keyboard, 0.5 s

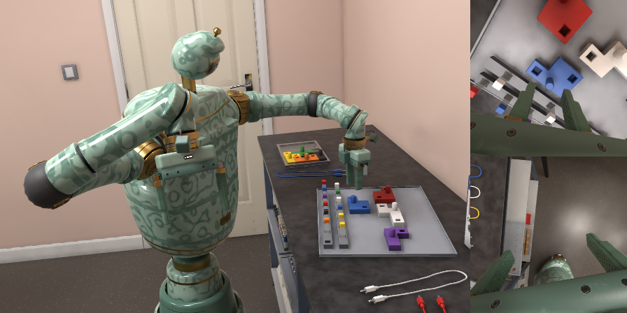R -113 402 850, 11 95 -29, -93 -1 -37, 110. L 322 614 1405, -1 100 0, 31 0 -95, 40. Base. Camera 702, -3 33 94, 100 9 0

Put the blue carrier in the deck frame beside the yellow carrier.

L> a1 f26 s3
